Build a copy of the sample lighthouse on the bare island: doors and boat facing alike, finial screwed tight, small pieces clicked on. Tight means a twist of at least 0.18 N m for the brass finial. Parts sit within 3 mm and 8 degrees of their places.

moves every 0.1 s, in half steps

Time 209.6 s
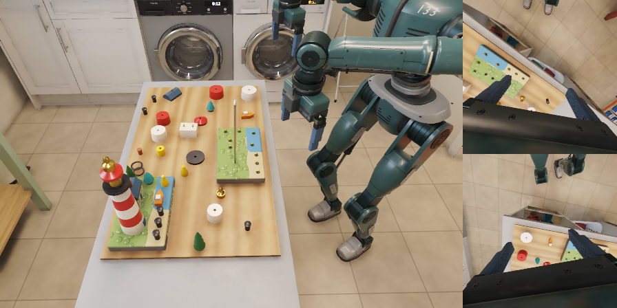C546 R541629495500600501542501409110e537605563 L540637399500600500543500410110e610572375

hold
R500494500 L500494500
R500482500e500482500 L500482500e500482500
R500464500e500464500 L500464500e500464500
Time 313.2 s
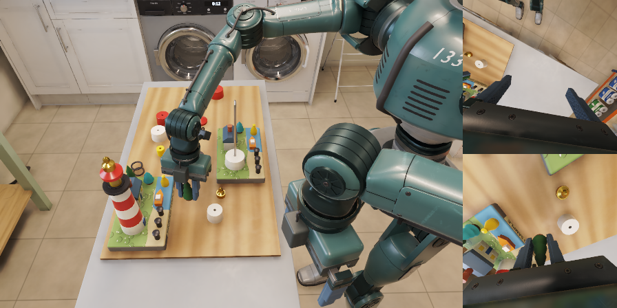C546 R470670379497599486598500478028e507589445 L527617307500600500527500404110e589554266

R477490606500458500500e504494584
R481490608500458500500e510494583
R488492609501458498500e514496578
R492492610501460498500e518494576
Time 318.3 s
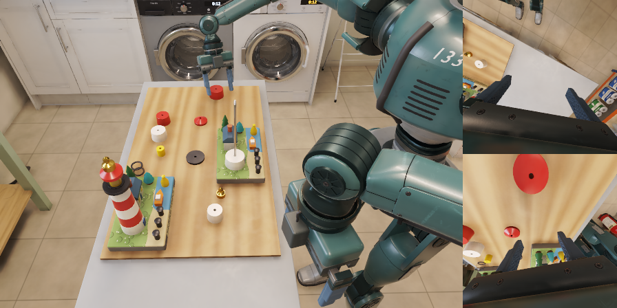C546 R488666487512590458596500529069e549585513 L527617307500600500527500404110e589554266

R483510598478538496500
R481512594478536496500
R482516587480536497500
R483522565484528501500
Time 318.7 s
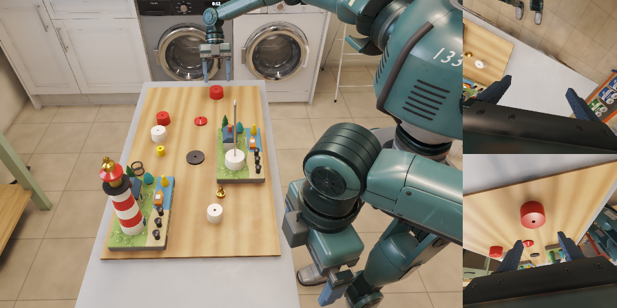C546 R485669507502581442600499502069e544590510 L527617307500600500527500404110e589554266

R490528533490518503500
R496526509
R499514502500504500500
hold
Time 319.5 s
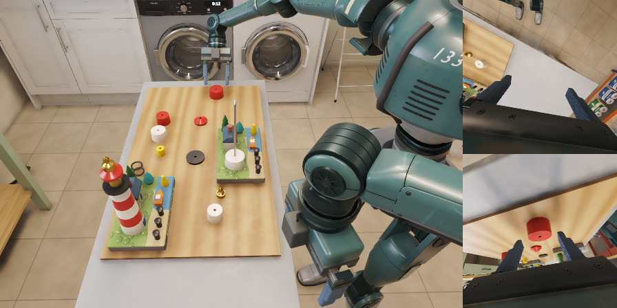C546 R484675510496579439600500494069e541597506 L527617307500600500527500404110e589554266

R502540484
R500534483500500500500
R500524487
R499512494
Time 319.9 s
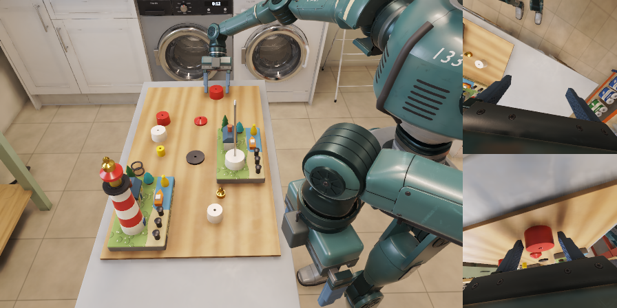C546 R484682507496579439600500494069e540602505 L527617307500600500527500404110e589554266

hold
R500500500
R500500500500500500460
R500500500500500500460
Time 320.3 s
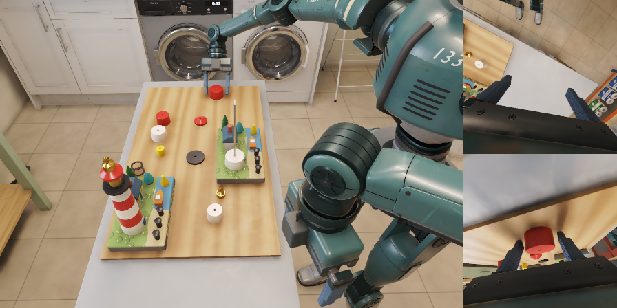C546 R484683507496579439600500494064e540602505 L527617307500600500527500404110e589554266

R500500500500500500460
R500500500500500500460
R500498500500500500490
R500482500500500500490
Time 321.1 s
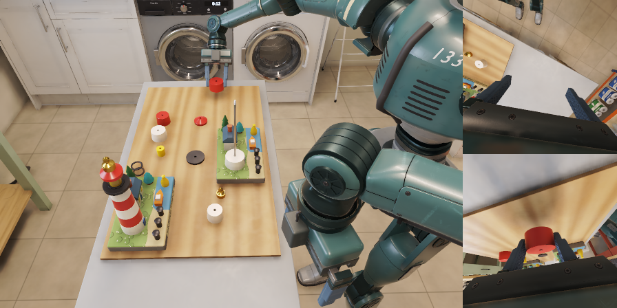C546 R484673507496579439600500493054e546595510 L527617307500600500527500404110e589555266

R500482500
R500498500
hold
R500498497
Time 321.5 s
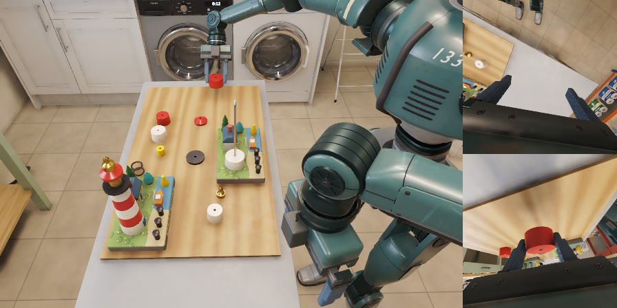C546 R484670507496579439600500494054e546594511 L527617307500600500527500404110e589554266

R502488484
R505472466500502500500
R513450440500504500500
R518434420498506499500
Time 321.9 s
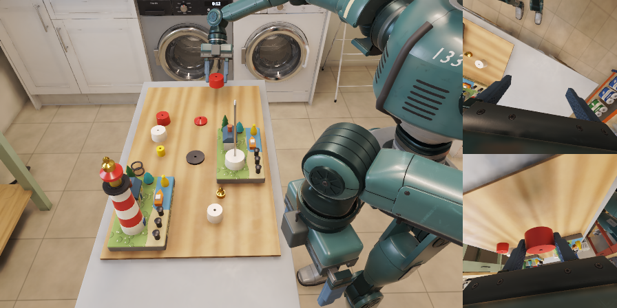C546 R485665500495579439600500492054e552589515 L527617307500600500527500404110e589554266

R519424406498506499500
R519420399498506499500
R519420396500506500500
R520422397500506500500
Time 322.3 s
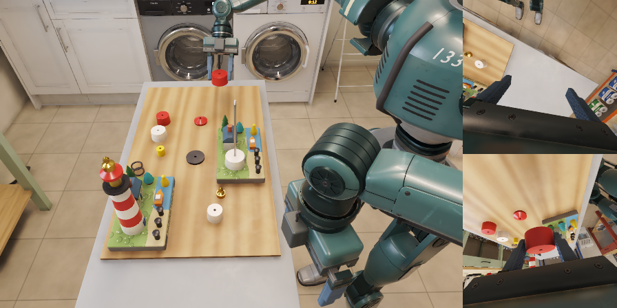C546 R488649480492579439599500487054e563580519 L527617307500600500527500404110e589554266

R519424396498506499500
R520426395498506499500
R519428392500506500500
R519430392500506500500
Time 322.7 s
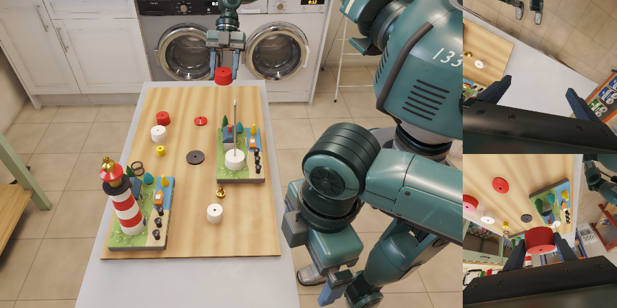C546 R492634457489579440598501483054e566577520 L527617307500600500527500404110e589554266

R521434390500506500500
R519436389498508499500
R520438387498508499500
R520440387500508500500
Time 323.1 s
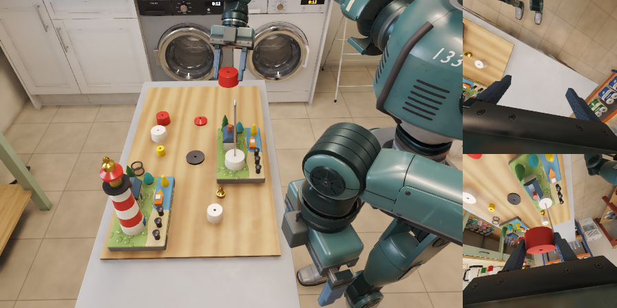C546 R496620434486579440597500478054e559580518 L527617307500600500527500404110e589554266

R519446392500506500500e421520468
R517456402500506500500
R512482431
R507506460498504499500
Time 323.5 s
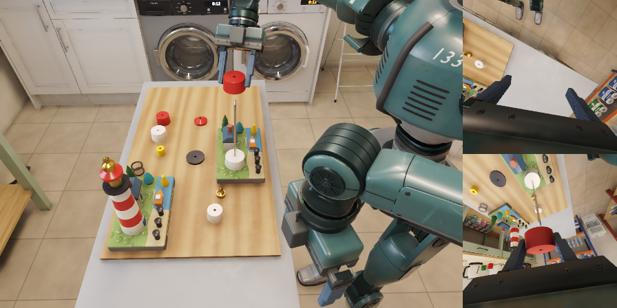C546 R500612414484579441597501474054e544584511 L527617307500600500527500404110e589555266

R502512484
hold
hold
hold
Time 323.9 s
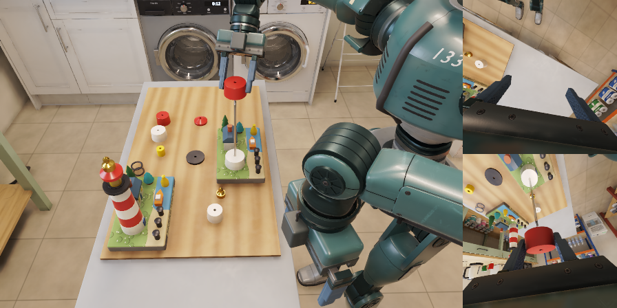C546 R500613412483579440596500473054e543585510 L527617307500600500527500404110e589555266

R500514500
R500526500
R500530500
R500526500
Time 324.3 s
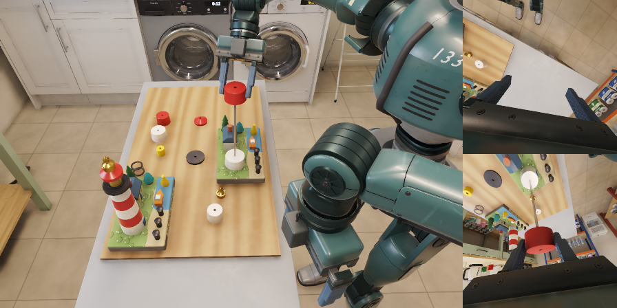C546 R500618412484579440596500473054e543586510 L527617307500600500527500404110e589555266

R500528500
R500536500
R500560500
R500584500
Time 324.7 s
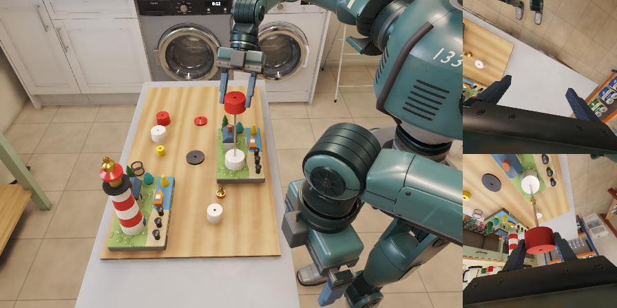C546 R500626412483579441596500473054e544587510 L527617307500600500527500404110e589555266

R500600500
R500606500
R500608500
R502606501
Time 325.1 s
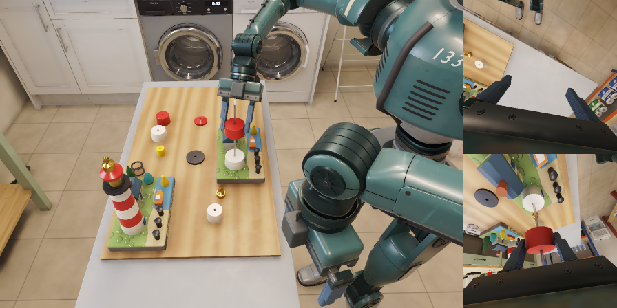C546 R500648412484579441596500473054e544593509 L527617307500600500527500404110e589555266

R502596501e491526488
R502580501e491522488
R500556500e493518490
R500536500e495512494
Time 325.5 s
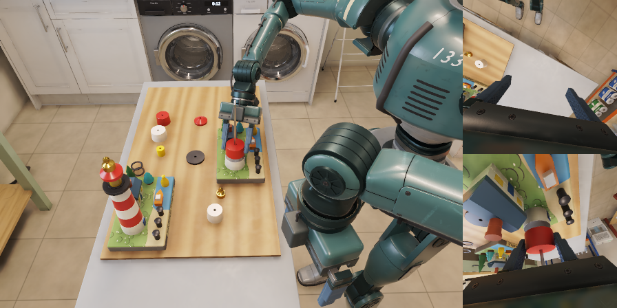C546 R500665412483579441596500473054e542598507 L527617307500600500527500404110e589554266

R500518500
hold
hold
hold
R502500501500500500515
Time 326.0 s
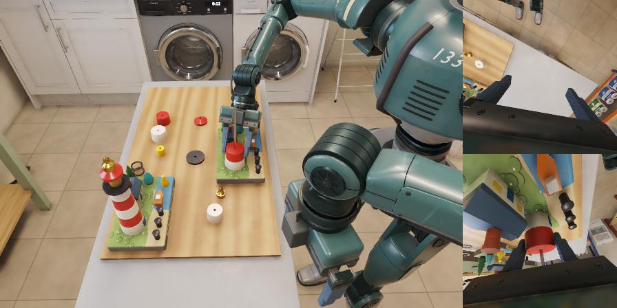C546 R500668412483579441596500473054e542599507 L527617307500600500527500404110e589555266

R502500501500500500510
R500500500
hold
R501492508
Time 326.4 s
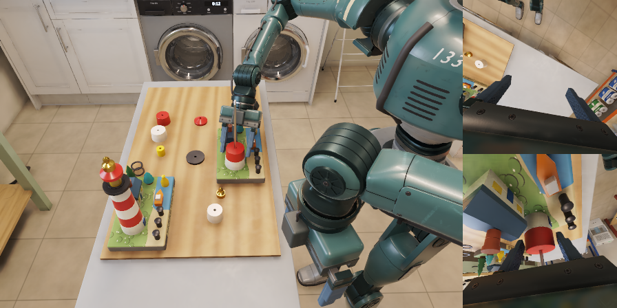C546 R500668412483579441596500473064e542599507 L527617307500600500527500404110e589555266

R506478525
R499458544498502499500
R478442561497504500500
R445442569493506502505
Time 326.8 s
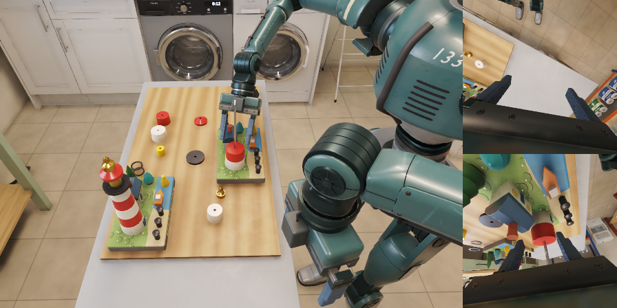C546 R499660420482578440596500472064e548592512 L527617307500600500527500404110e589555266

R412458569490508503500
R391474568489510502500
R384484567488512503497
R382494566489512504500
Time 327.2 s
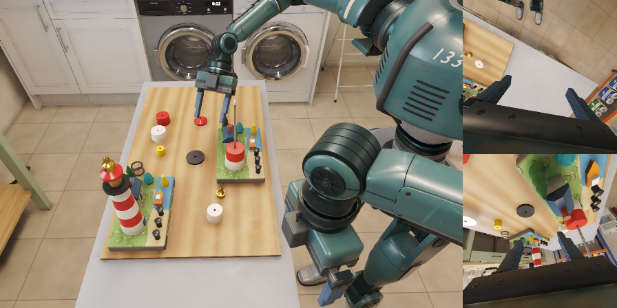C546 R478653435476573436594500465066e549591513 L527617307500600500527500404110e589555266

R384502567489512504500
R385516566489514504500
R388534565491514506500
R399556557491512506500
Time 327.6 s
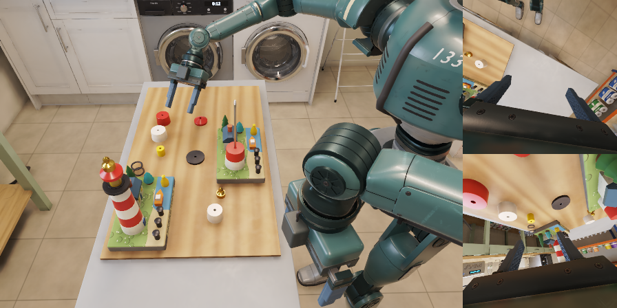C546 R454656450468568433590500457066e541598506 L527617307500600500527500404110e589555266

R415576543494508505500e445556433
R439580524496506505500
R462564504
R482542494500504500500
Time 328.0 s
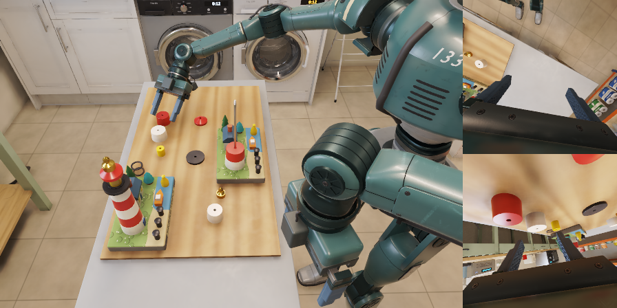C546 R441671456464564432588500453066e531609493 L527617307500600500527500404110e589554266

hold
R498506499
hold
hold
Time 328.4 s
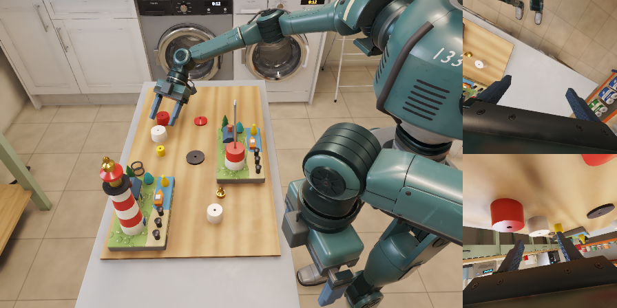C546 R440673455463564433588500452066e530610491 L527617307500600500527500404110e589554266

R496512492
R494524485
R490536477
R488538476
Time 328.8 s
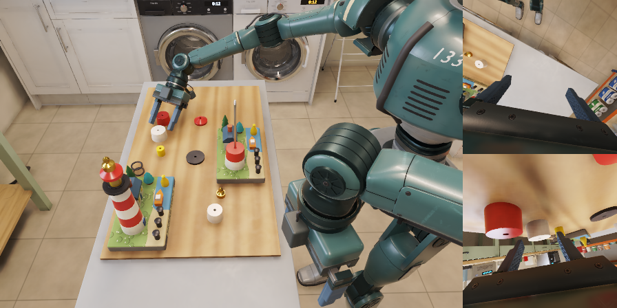C546 R439677452463564433588500452066e528613487 L527617307500600500527500404110e589554266

R489534479
R491524486
hold
R498504499
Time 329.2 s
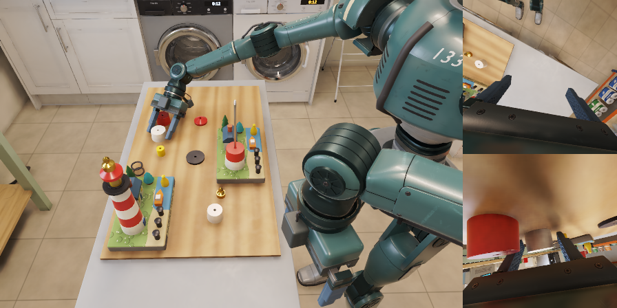C546 R437683449463564433588499452066e525616480 L527617307500600500527500404110e589554266

hold
R500500500500500500460
R500500500500500500460
R500500500500500500460
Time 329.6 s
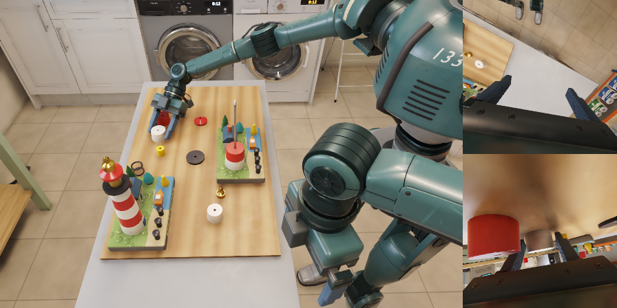C546 R437683449463564433588500452054e525616480 L527617307500600500527500404110e589554266

R500500500500500500460
R500500500500500500490
R500500500500500500490
R500496500500500500490
R500482500
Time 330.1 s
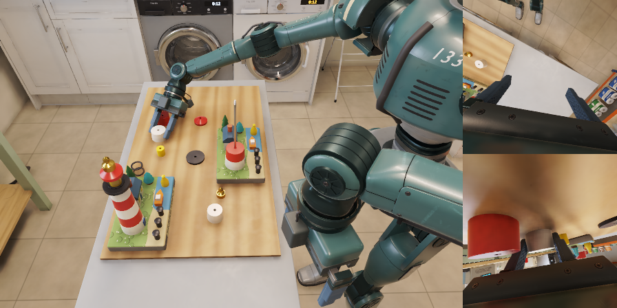C546 R437683449463564433588500452049e525616480 L527617307500600500527500404110e589554266

R500462500
R502442501
R502434501e512464544
R502454501e504474528
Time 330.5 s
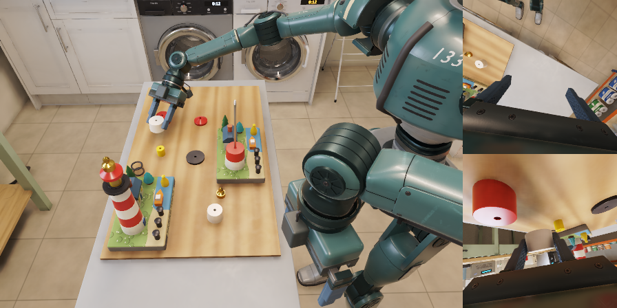C546 R437671449463564433587500452049e527611488 L527617307500600500527500404110e589555266

Re500488510
hold
hold
R510486493500498500500
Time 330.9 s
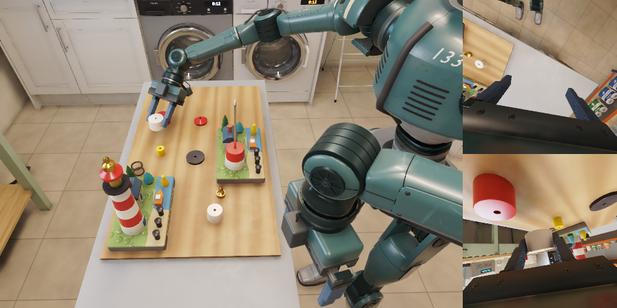C546 R437670449463564433588500452049e528609489 L527617307500600500527500404110e589555266

R525468484500494500500
R547448475500490500500
R561432466500488500500
R570418460500486500500
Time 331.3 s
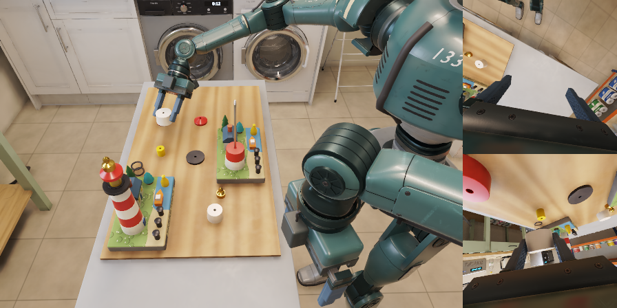C546 R447659443468564431591500458049e533603498 L527617307500600500527500404110e589555266

R575412457500486500500
R578410456500484500500
R579412455498484499500
R581414453498484499500
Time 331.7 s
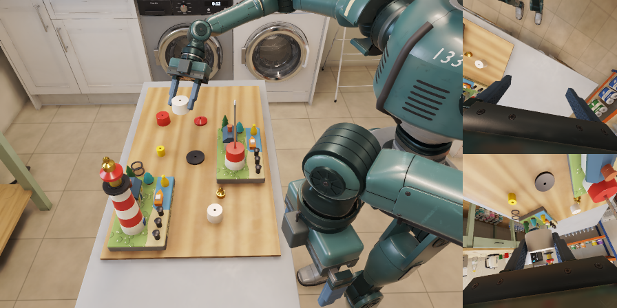C546 R463640434475564427595500468049e541594507 L527617307500600500527500404110e589555266

R582416452500484500500
R585418451500482500500
R586422450500482500500
R586424450500482500500
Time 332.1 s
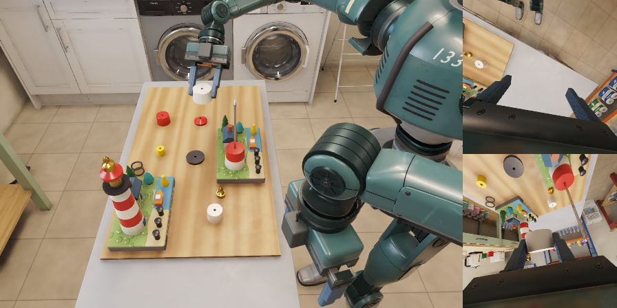C546 R481624423484564425598501479049e547588512 L527617307500600500527500404110e589555266

R587428451500482500500
R585434451498484499500
R575448457498486499500
R554476468500488500500e499490502
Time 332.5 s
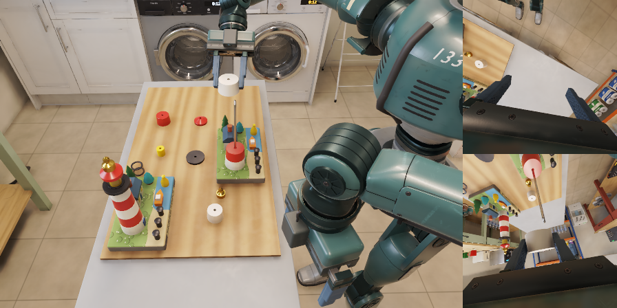C546 R497612413492564424599500490049e548585513 L527617307500600500527500404110e589555266

R532502481500492500500
R512510491
hold
hold
R500498500
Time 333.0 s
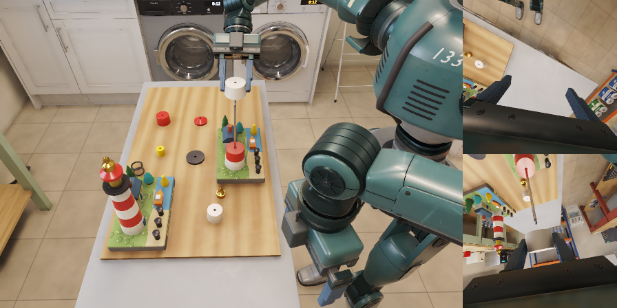C546 R500613412494564424600500492049e548584513 L527617307500600500527500404110e589554266

R500500500
R500514500
R499528502
R499530502
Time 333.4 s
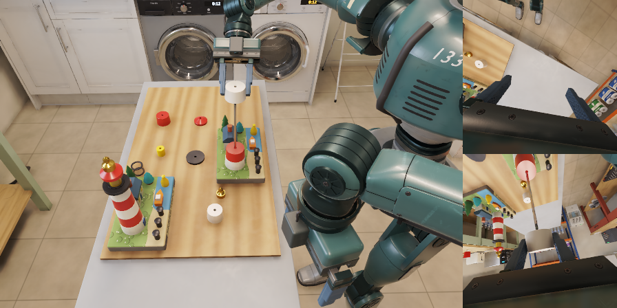C546 R500617412494564424600500492049e548585513 L527617307500600500527500404110e589554266

R499526502
R500532500
R500546500
R500570500
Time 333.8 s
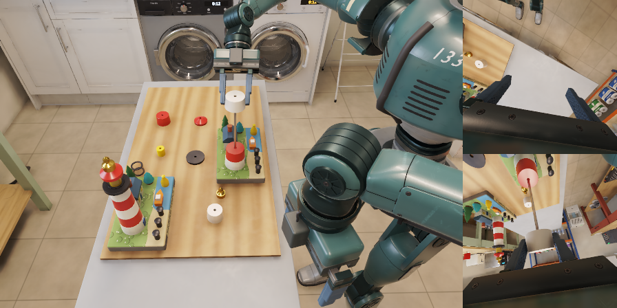C546 R500625412494564424600500492049e549586513 L527617307500600500527500404110e589554266

R500594500
R501608498
R500610500
R502602501
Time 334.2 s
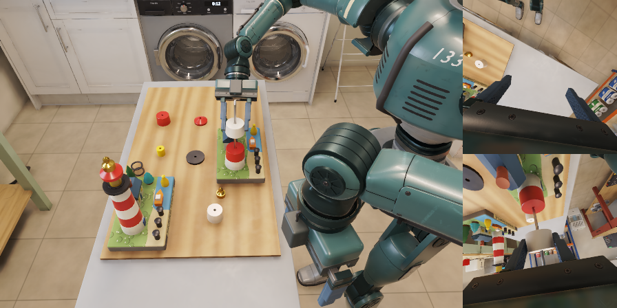C546 R500647412494564424600500492049e547592512 L527617307500600500527500404110e589554266

R500586500500500500500
R500564500e488520489
R500542500e490508493
R500518500
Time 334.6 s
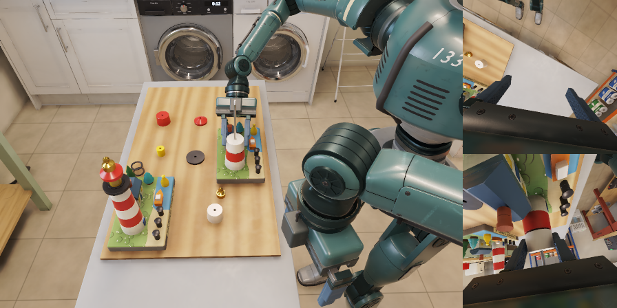C546 R500659412494564424600500492049e545596509 L527617307500600500527500404110e589555266

hold
hold
R502500501500500500514
R500500500500500500510
R500500500
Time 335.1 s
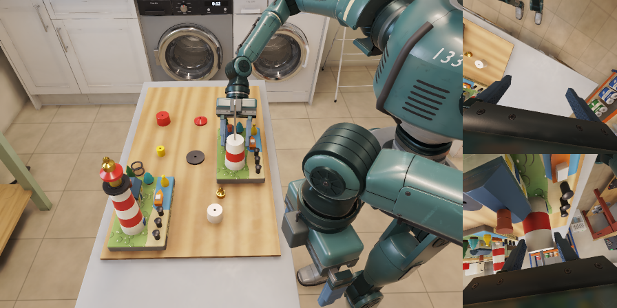C546 R500660412494564424600500492060e545596509 L527617307500600500527500404110e589555266

hold
R502494511
R502484527
R503472550
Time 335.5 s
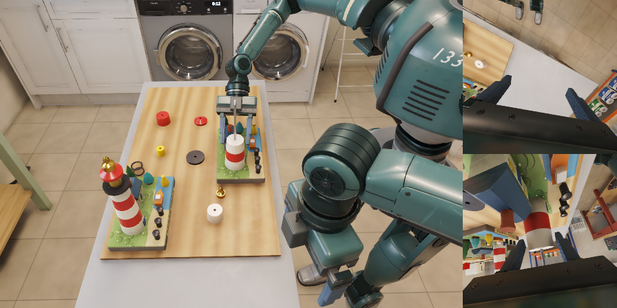C546 R500658414494564424600500492059e546595511 L527617307500600500527500404110e589555266

R502460570
R484462584498506499504
R451478588498516499500
R420496585500524500500
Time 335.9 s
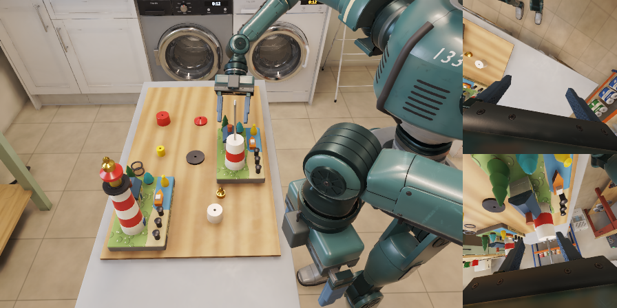C546 R496651431490564424599500487063e555587516 L527617307500600500527500404110e589555266

R404508583500528500500
R401514581500530500500
R402520579500530500500
R401526578500530500500
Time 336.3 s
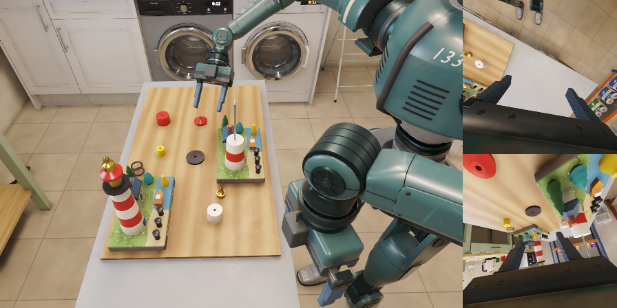C546 R476654448475564428594500467063e553589515 L527617307500600500527500404110e589555266

R404534577500528500503
R404540577500528500500
R405544576502528501497e456538469
R408548571502528501500e455538463
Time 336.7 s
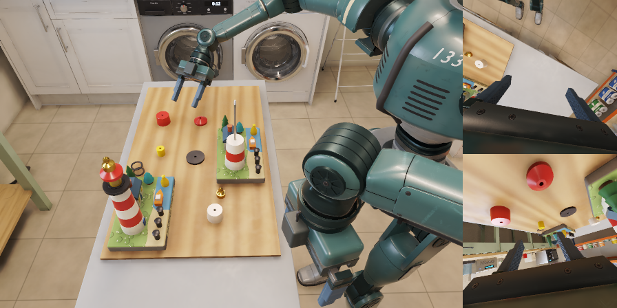C546 R457662464461564434586499449066e546596510 L527617307500600500527500404110e589555266

R413548565502526501500
R431548545500520500500
R452542517502512501500
R474532498502506501500
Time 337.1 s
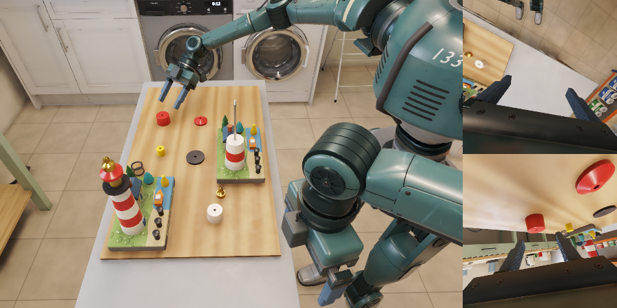C546 R443671474452564440578499438062e537605501 L527617307500600500527500404110e589555266

hold
R498504499
hold
hold
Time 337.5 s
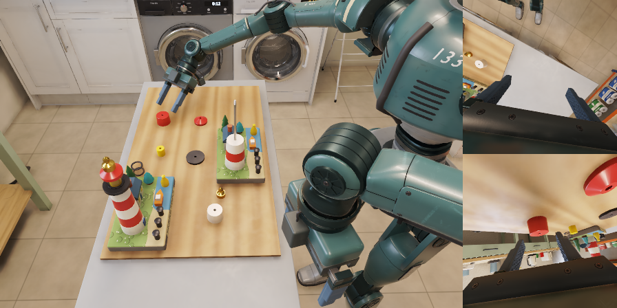C546 R441673474451564441577500437062e536606499 L527617307500600500527500404110e589555266

R495512494
R490524487e490528477
R487536480e484540465
R486540482
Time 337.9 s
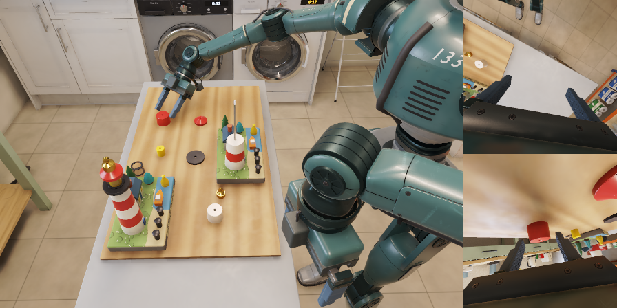C546 R439678471452564440578500437062e534611495 L527617307500600500527500404110e589555266

R486532482
R488524486
hold
R498504499
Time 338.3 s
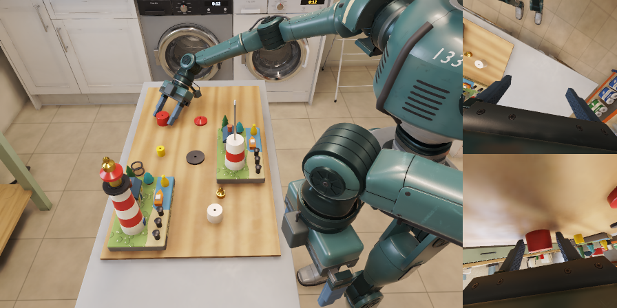C546 R438683469451564441577500437062e531615489 L527617307500600500527500404110e589555266

R499500502
R500500500500500500460
R500500500500500500460
R500500500500500500460
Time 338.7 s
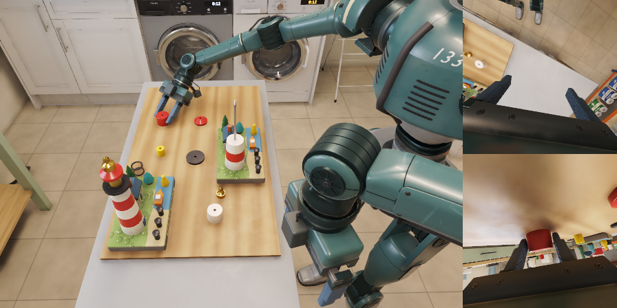C546 R438683469451564441577500437047e530615489 L527617307500600500527500404110e589555266

R500500500500500500460
R500500500500500500490
R500500500500500500490
R500498500500500500490
R500482500
R500462500
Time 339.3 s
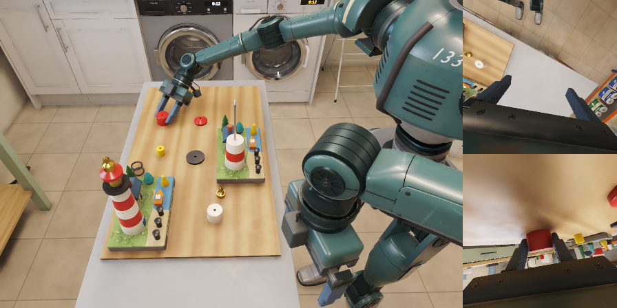C546 R437682469452564441577500437046e531614490 L527617307500600500527500404110e589555266

R502442501
R502436501
R502456501
R500482500
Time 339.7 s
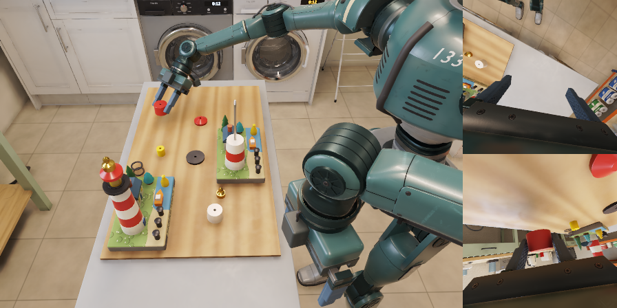C546 R438670469451564441577500437046e534608497 L527617307500600500527500404110e589555266

hold
hold
R512486487500496500500
R528470473500492500500
